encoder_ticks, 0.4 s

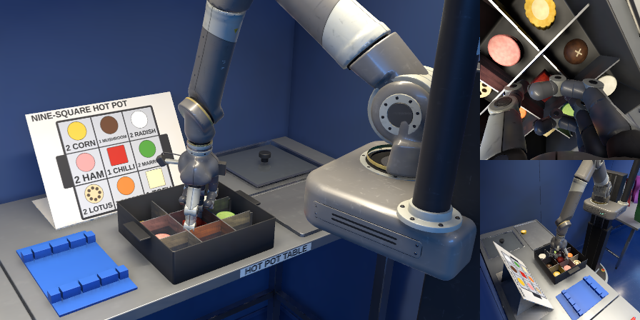R joints -10 47 -9 113 5 17 49, 572 2 61, 11 -6 -99, 53 -84 11, 57, tips 0 -73 180, 30 -26 120, 0 8 188, -30 -25 120. Torso joints 926. Base. Camera -329 878 725, 61 -70 -38, -75 -67 3
1933,2581,1947,3335,2105,2239,2603,57,0,-73,180,30,-26,120,0,8,188,-30,-25,120,926,0,0,2048

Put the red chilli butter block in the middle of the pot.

1925,2591,1944,3333,2108,2232,2609,62,0,-78,180,30,-26,120,0,8,187,-30,-26,119,925,0,0,2048
